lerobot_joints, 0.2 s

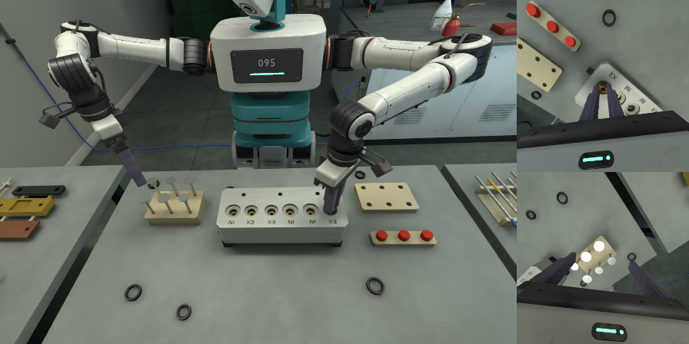R joints 135 64 -125 105 -71 92 -100, 419 -356 227, 0 0 -100, -71 -71 0, 128. L joints 106 40 -106 102 -79 83 -69, 459 177 141, 0 0 -100, 78 -63 0, 17. Torso joints 347. Base. Camera 861 58 664, -70 -11 -71, -9 99 -7
{"right_j1.pos": 135.0, "right_j2.pos": 64.3, "right_j3.pos": -125.0, "right_j4.pos": 104.9, "right_j5.pos": -70.7, "right_j6.pos": 92.0, "right_j7.pos": -100.0, "right_grip.pos": 100, "left_j1.pos": 105.9, "left_j2.pos": 39.7, "left_j3.pos": -105.6, "left_j4.pos": 101.7, "left_j5.pos": -78.9, "left_j6.pos": 82.7, "left_j7.pos": -69.4, "left_grip.pos": 14, "t1.pos": 346.9, "forward.pos": 0.0, "left.pos": 0.0, "turn_left.pos": 0.0}

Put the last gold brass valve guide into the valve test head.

{"right_j1.pos": 135.1, "right_j2.pos": 64.3, "right_j3.pos": -125.0, "right_j4.pos": 104.9, "right_j5.pos": -70.7, "right_j6.pos": 92.0, "right_j7.pos": -100.0, "right_grip.pos": 100, "left_j1.pos": 105.0, "left_j2.pos": 39.8, "left_j3.pos": -105.9, "left_j4.pos": 102.0, "left_j5.pos": -79.9, "left_j6.pos": 81.7, "left_j7.pos": -69.1, "left_grip.pos": 0, "t1.pos": 346.9, "forward.pos": 0.0, "left.pos": 0.0, "turn_left.pos": 0.0}
